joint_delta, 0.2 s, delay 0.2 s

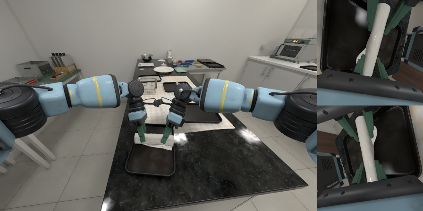R joints 126 20 -105 77 -43 77 -32, 496 -22 39, -43 40 -81, 86 -8 -50, 28. L joints 128 17 -109 71 134 -88 -44, 503 65 36, -47 -19 -86, -88 8 47, 28. Torso joints 391. Base. Head 0 35. Camera 208 0 412, 82 0 -57, 0 -100 0

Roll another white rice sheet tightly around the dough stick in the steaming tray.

R510505496520485483509498 L507512502526485524505499 B500500500
